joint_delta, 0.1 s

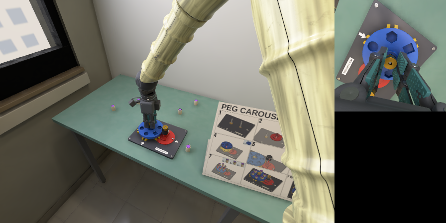R joints 139 -6 26 105 160 37 142, 682 47 76, -1 1 -100, 98 -22 -1, 23. Torso joints 574. Base. Head -3 41. Camera 135 -5 611, 76 -4 -65, -5 -100 0

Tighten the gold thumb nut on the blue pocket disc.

R499501501500498501496515 B500500500
